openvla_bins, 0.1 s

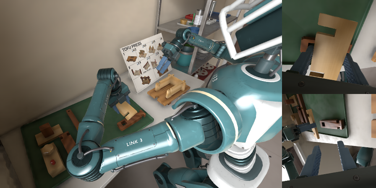R 102 -127 766, -55 83 8, 50 25 83, 34. L -88 61 722, 19 61 77, 73 -61 31, 59. Base. Camera 1448, 3 -76 -64

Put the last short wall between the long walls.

128 128 128 128 128 128 79 136 119 132 134 133 123 113 128 128 128
